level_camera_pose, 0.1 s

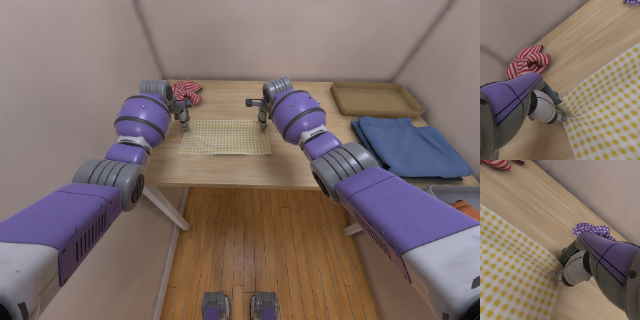R 93 492 522, 0 99 -14, 0 14 99, 0, tips 17 44 123, 23 54 125, 6 52 124, -10 43 56. L -222 492 519, 0 99 -13, 0 -13 -99, 0, tips 14 -41 125, 24 -50 126, 5 -49 126, -10 -44 55. Base. Head 0 54. Camera 1318, 0 81 58, 100 0 0
R523623381500599486500514599000t500500500i500500500m500500500r500500500 L445623380500599487500487401000t500500500i500500500m500500500r500500500 B500500500 E500500

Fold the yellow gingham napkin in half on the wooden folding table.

R523623382500599488500512599000t500511495i499494497m499496498 L445623381500599487500487401000t503480492i497510496m500508495r500501500
